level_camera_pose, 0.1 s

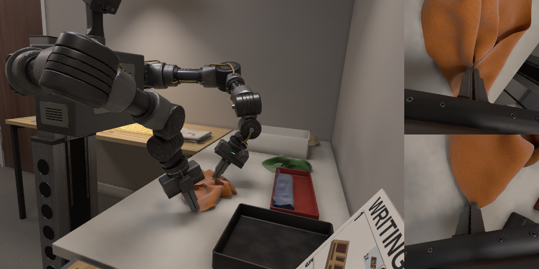R -4 364 697, 39 91 17, 83 -42 36, 2. L 68 349 907, -49 87 2, -87 -49 3, 2. Base. Camera 1161, 1 22 98, 100 -5 0
R499591424539591517583458536002 L517587477451587502413451503002 B500500500

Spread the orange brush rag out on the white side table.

R499587424539591515586459530000 L517584477454589498411454507002
